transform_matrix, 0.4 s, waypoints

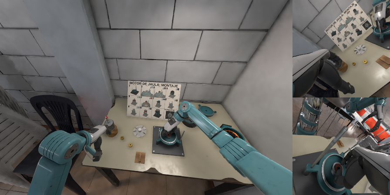R 475 -159 836, 0 0 -100, -32 95 0, 9, tips 17 30 106, 17 65 108, 6 43 74. L 371 188 968, 2 -3 -100, -99 14 -2, 85, tips 15 3 124, 21 -96 126, 4 -97 125. Base. Camera 135 -3 1431, 77 -3 -63, -4 -100 0
right matrix: -0.947 -0.322 0.001 0.475 -0.322 0.947 0.003 -0.159 -0.002 0.002 -1.000 0.836; gripper: 0.009; thumb: 0.017 0.030 0.106; index: 0.017 0.065 0.108; middle: 0.006 0.043 0.074
left matrix: -0.141 -0.990 0.017 0.371 -0.990 0.140 -0.025 0.188 0.023 -0.020 -1.000 0.968; gripper: 0.085; thumb: 0.015 0.003 0.124; index: 0.021 -0.096 0.126; middle: 0.004 -0.097 0.125
base: 0.000 0.000 0.000

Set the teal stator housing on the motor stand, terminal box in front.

right matrix: -0.947 -0.322 0.002 0.475 -0.322 0.947 0.003 -0.159 -0.003 0.002 -1.000 0.906; thumb: 0.017 0.029 0.106
left matrix: -0.421 -0.906 0.044 0.386 -0.904 0.416 -0.098 0.184 0.071 -0.081 -0.994 0.972; gripper: 0.049; thumb: 0.015 -0.017 0.124; index: 0.021 -0.078 0.126; middle: 0.004 -0.078 0.125
